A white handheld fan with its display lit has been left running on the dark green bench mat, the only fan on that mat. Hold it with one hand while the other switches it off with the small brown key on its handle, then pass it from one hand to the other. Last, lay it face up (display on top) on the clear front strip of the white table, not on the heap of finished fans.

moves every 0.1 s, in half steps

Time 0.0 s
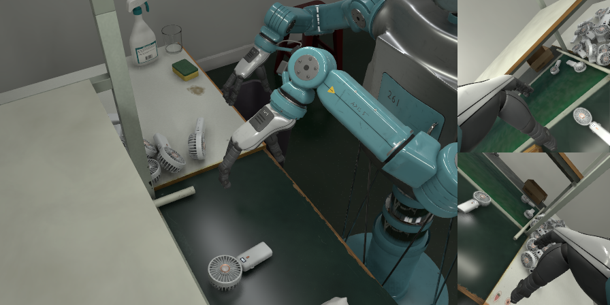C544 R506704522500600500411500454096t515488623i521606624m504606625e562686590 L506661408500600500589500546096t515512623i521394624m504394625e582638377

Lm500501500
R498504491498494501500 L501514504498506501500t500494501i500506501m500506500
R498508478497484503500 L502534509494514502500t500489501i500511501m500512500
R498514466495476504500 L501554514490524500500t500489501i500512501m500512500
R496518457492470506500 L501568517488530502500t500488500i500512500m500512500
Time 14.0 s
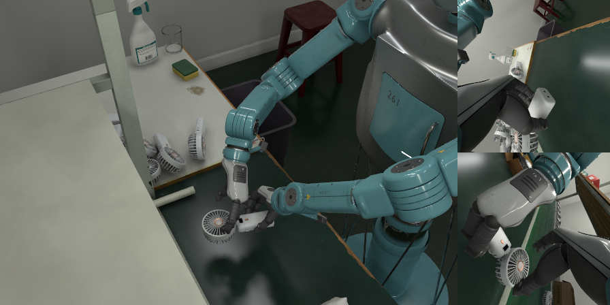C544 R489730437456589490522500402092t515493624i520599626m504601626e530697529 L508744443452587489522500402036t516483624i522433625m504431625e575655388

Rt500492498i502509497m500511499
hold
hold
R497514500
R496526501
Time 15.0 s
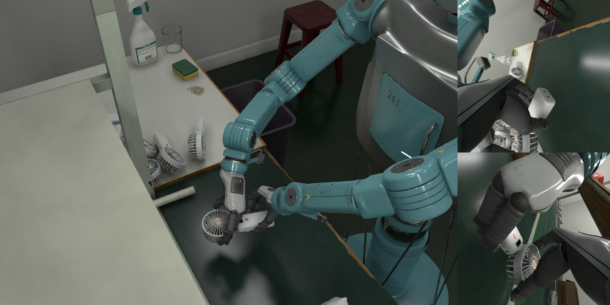C544 R487741437455589490521499402096t515491624i521600626m504605625e532700529 L508744443452587489522500402036t516483624i522433625m504431625e575655388

R497514500t500509501i500498500m500495500
Rt500506500i500502499m500495500
R500502500t500504500i500507498m500495500
Rt499499500m500494500
Rm500494500
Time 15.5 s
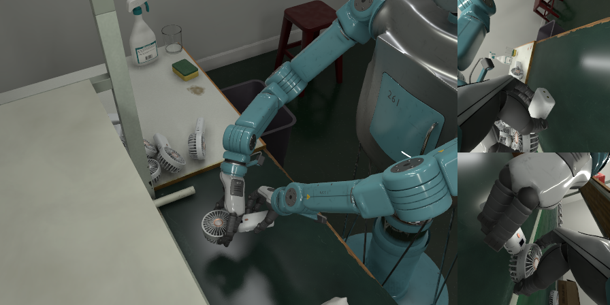C544 R487742437455589490521499402088t515497624i521603625m504597625e533700529 L508744443452587489522500402036t515483624i522433625m504431625e575655388

Rt500498500m500495500
Rm500495500
Rm500495500
Rt501516501i500491502
Rt501533500i500481504m500491500
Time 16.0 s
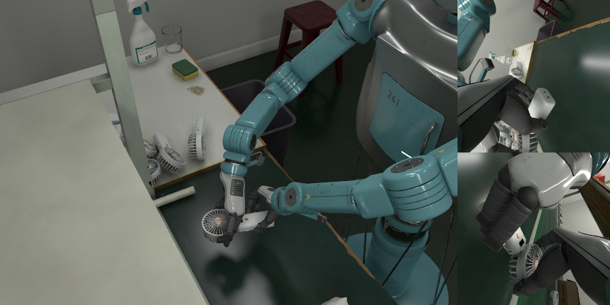C544 R487742437455589490521499402082t515498625i521598627m504593625e533700528 L508744443452587489522500402036t515483624i522433625m504431625e575655388

Rt502545496i499473503m500486499
Ri499479502m500484498
Rt502544495i499481501m501483498
Rm501484498
Rm501485498
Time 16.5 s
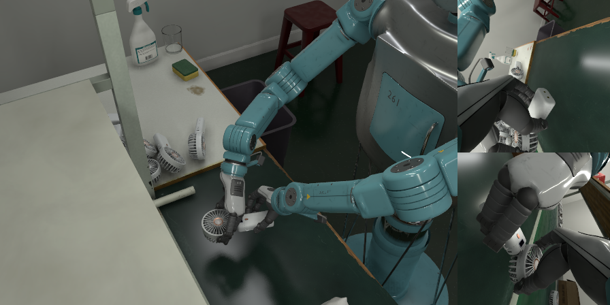C544 R487742437455589490521499402079t515498625i521593628m504591625e533700528 L508744443452587489522500402036t515483624i522433625m504431625e575655388

hold
Lt501478495i499513496m501508497
Lt501500500i500501500m500501500
Lt500501500i500499500m500499500
Lt500501500i500498500m499498500
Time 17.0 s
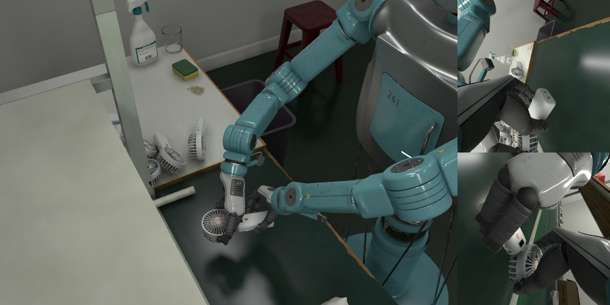C544 R487742437455589490521499402079t515498625i521593628m504591625e533700528 L508744443452587489522500402041t515486624i522431625m505430626e575655388

Lt500501500i500498500m500498500
Lt500502500i500498500m500498500
L500500500t500505500i500491500m500492500
Lt500502500i499491500
Lt500499500i499494500
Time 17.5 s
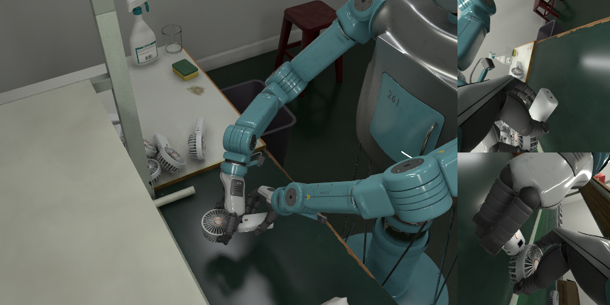C544 R487742437455589490521499402079t515498624i522593628m503591625e533700529 L508744443452587489522500402053t515489624i521422625m504422626e575655387

Lt500497500
L507488502t500502500i500495500m500495500
L518466506t500506500i500492500m500492500
R503496510500502500500 L535448502t500506500
R507494528500508500500 L553438496
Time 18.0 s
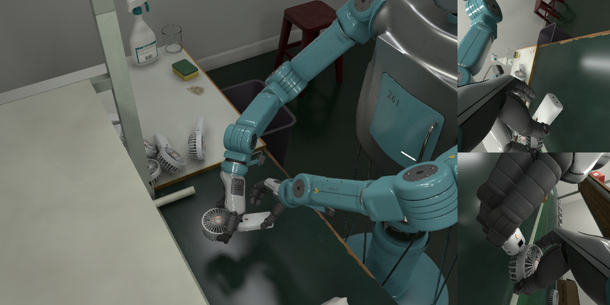C544 R487742439455589490520499402079t515498624i522593628m503591625e533700529 L513737443452587489522500402064t515493625i521414625m504414626e578653382

R513492551500514500500 L570440485
R519490572500518500500 L581452473
R523486589501522502500i498483501m502486499 L582466467
R527484597501526502500 L574474468
R526484599502528499500 L563482472
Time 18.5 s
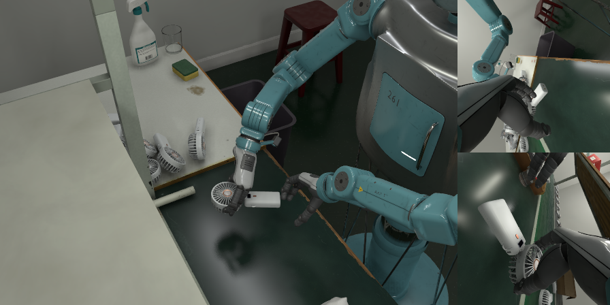C544 R493739460453588499501500400079t515498624i522593628m504591625e540703548 L533726436451587489522500402065t515493624i521413625m504413626e594651364

R525486601502526499500 L548486479
R525486601501526502500 L530490486
R523486602501528502500
R518486601501528502500
R513488602503528500500
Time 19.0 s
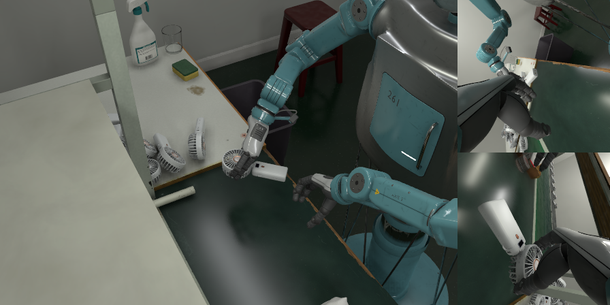C544 R499735487453587511476500403079t515498624i522593628m504591625e550700570 L538724433452587489522500402065t515493624i521413625m504413626e600650360

R506490603503528500500
R502492604500528500500
R495494605500528500500
R488496603503528500500
R479498602503530500500
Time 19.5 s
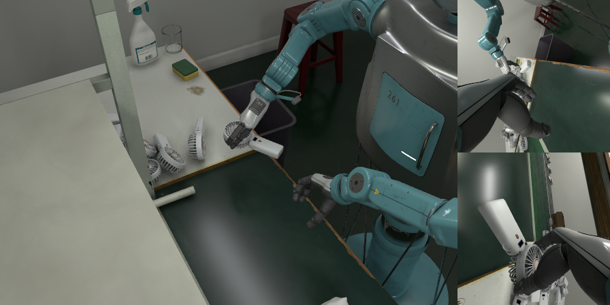C544 R499733515457587524452500412079t515498624i522593628m504591625e560686589 L538724433452587489522500402065t515493624i521413625m504413626e599649360

R474500601501530502500i497484501
R469500602501528502500
R464502599503528500500
R457504596503528500500
R454504596501528502500
